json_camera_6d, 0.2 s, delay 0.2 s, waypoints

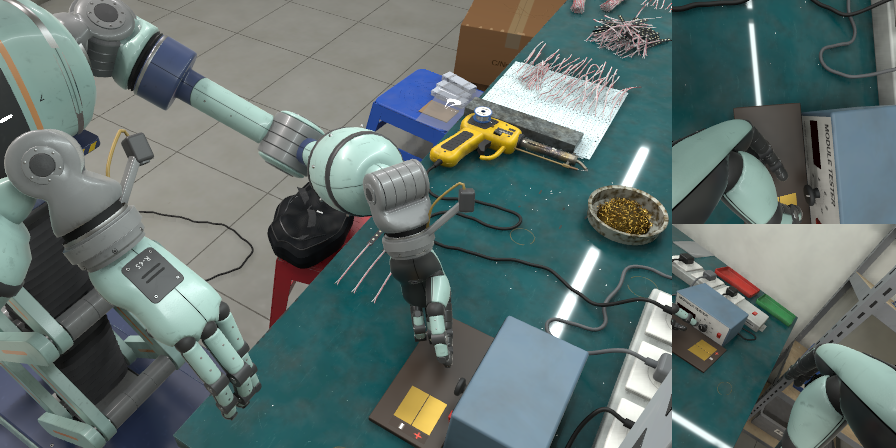R -129 124 578, 0 72 69, 83 38 -40, 96, tips 15 -12 123, 21 106 124, 4 106 125, -13 107 122. L 137 164 775, 10 92 -37, -28 -33 -90, 17, tips 15 -25 125, 15 -69 125, 6 -44 74, -10 -40 66. Camera 711, 0 -72 -69
{"right": {"position": [-0.129, 0.124, 0.578], "rotation": [0.551, -0.575, 0.605, 0.835, 0.382, -0.397], "gripper": 0.096, "thumb": [0.015, -0.012, 0.123], "index": [0.021, 0.106, 0.124], "middle": [0.004, 0.106, 0.125], "ring": [-0.013, 0.107, 0.122]}, "left": {"position": [0.137, 0.164, 0.775], "rotation": [0.956, -0.197, -0.220, -0.276, -0.333, -0.901], "gripper": 0.017, "thumb": [0.015, -0.025, 0.125], "index": [0.015, -0.069, 0.125], "middle": [0.006, -0.044, 0.074], "ring": [-0.010, -0.040, 0.066]}}

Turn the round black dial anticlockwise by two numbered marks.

{"right": {"position": [-0.129, 0.124, 0.578], "rotation": [0.551, -0.576, 0.604, 0.835, 0.381, -0.397], "gripper": 0.096, "thumb": [0.015, -0.012, 0.123], "index": [0.021, 0.106, 0.124], "middle": [0.004, 0.106, 0.125], "ring": [-0.013, 0.107, 0.122]}, "left": {"position": [0.127, 0.129, 0.783], "rotation": [0.954, -0.199, -0.226, -0.282, -0.323, -0.904], "gripper": 0.017, "thumb": [0.015, -0.025, 0.124], "index": [0.015, -0.069, 0.125], "middle": [0.006, -0.044, 0.074], "ring": [-0.010, -0.040, 0.066]}}
